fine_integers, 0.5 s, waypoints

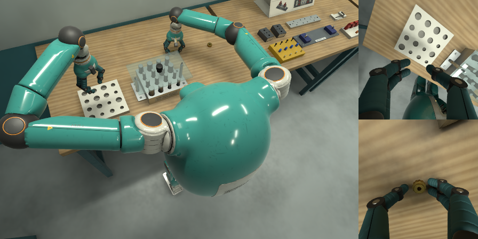R 574 -114 877, 0 0 -100, 31 95 0, 39, tips 0 -29 146, 12 27 147, -12 28 147. L 355 349 1067, 0 0 -100, 49 -87 0, 32, tips 0 25 146, 12 -24 146, -12 -24 147. Base. Camera -211 302 1771, 37 -26 -89, -43 -90 8
57399,-11402,87688,4869,31020,36,3930,0,-2888,14566,1151,2721,14675,-1151,2783,14673,35513,34904,106733,30362,7993,-24,3175,0,2505,14555,1152,-2388,14633,-1151,-2370,14677,0,0,0

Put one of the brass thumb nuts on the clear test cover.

57392,-11349,87488,4871,31021,31,2145,0,-1911,14569,1152,1816,14675,-1151,1827,14672,35531,34895,106697,30363,7992,-31,3227,0,2543,14549,1152,-2372,14636,-1152,-2380,14672,-4,0,0
